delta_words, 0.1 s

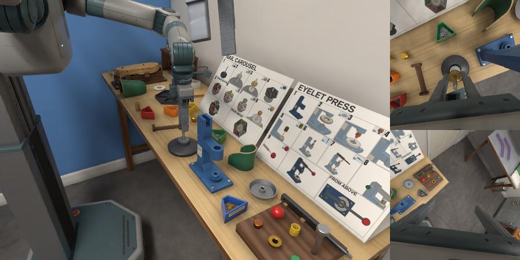R 33 82 395, 10 91 -41, -38 -34 -86, 128. L -38 470 817, 0 100 0, 24 0 -97, 41. Base. Camera 574, 0 52 86, 100 -1 0

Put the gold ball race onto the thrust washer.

R right 0 tipaway 0 L left 1 down 30 tipaway 0 close 6 B500500500
